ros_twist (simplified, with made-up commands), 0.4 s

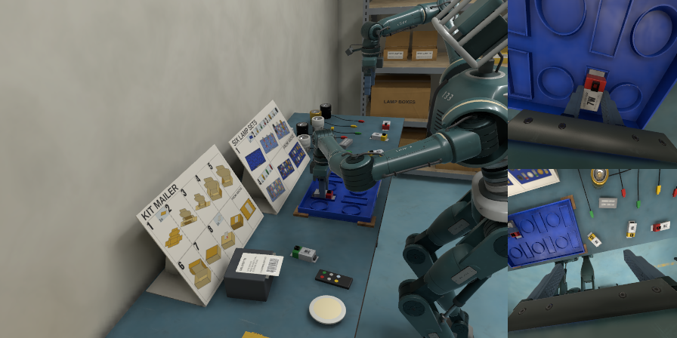R 384 -259 1102, 0 0 -100, 0 -100 0, 110. L 483 99 828, 1 -1 -100, 0 100 -1, 32. Base. Camera 178 1319 1605, 37 -80 -47, -92 -37 -10

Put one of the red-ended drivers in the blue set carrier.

right_twist: {linear: {x: 0.000, y: 0.000, z: 0.000}, angular: {x: 0.00, y: 0.00, z: 0.00}}
right_gripper: {position: 0.110}
left_twist: {linear: {x: 0.000, y: 0.000, z: 0.000}, angular: {x: 0.00, y: 0.00, z: 0.00}}
left_gripper: {position: 0.047}
cmd_vel: {linear: {x: 0.000, y: 0.000}, angular: {z: 0.000}}
